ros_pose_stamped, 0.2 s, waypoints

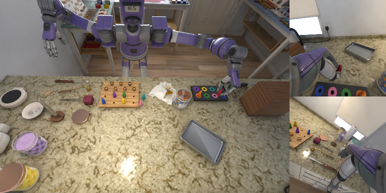R 297 -437 207, 1 0 -100, 99 -12 0, 96, tips 15 -12 123, 21 106 124, 4 106 125, -13 107 122. L 577 498 117, 16 -42 -89, -93 -36 0, 3, tips 15 -35 124, 16 -60 125, 7 -45 63, -10 -44 55. Base. Camera 1003 16 694, -57 6 -82, 5 100 4
right_pose: {position: {x: 0.2970, y: -0.4370, z: 0.2067}, orientation: {x: -0.749, y: -0.663, z: -0.003, w: 0.000}}
right_gripper: {position: 0.0960}
right_thumb: {thumb_x: 0.0150, thumb_y: -0.0120, thumb_z: 0.1231}
right_index: {index_x: 0.0211, index_y: 0.1057, index_z: 0.1242}
right_middle: {middle_x: 0.0040, middle_y: 0.1063, middle_z: 0.1253}
right_ring: {ring_x: -0.0125, ring_y: 0.1067, ring_z: 0.1216}
left_pose: {position: {x: 0.5775, y: 0.4975, z: 0.1172}, orientation: {x: 0.801, y: -0.551, z: 0.193, w: 0.132}}
left_gripper: {position: 0.0026}
left_thumb: {thumb_x: 0.0151, thumb_y: -0.0347, thumb_z: 0.1240}
left_index: {index_x: 0.0156, index_y: -0.0597, index_z: 0.1252}
left_middle: {middle_x: 0.0069, middle_y: -0.0449, middle_z: 0.0630}
left_ring: {ring_x: -0.0100, ring_y: -0.0436, ring_z: 0.0552}
base: {forward: 0.0000, left: 0.0000, turn_left: 0.000}

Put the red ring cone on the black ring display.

right_pose: {position: {x: 0.2972, y: -0.4372, z: 0.2066}, orientation: {x: -0.744, y: -0.668, z: -0.001, w: 0.001}}
right_thumb: {thumb_x: 0.0149, thumb_y: -0.0119, thumb_z: 0.1231}
left_pose: {position: {x: 0.5074, y: 0.5704, z: 0.1119}, orientation: {x: 0.771, y: -0.517, z: 0.308, w: 0.209}}
left_gripper: {position: 0.0004}
left_thumb: {thumb_x: 0.0160, thumb_y: -0.0472, thumb_z: 0.1196}
left_index: {index_x: 0.0176, index_y: -0.0457, index_z: 0.1202}
left_middle: {middle_x: 0.0068, middle_y: -0.0449, middle_z: 0.0630}
left_ring: {ring_x: -0.0100, ring_y: -0.0437, ring_z: 0.0552}
base: {forward: 0.0002, left: -0.0003, turn_left: 0.000}
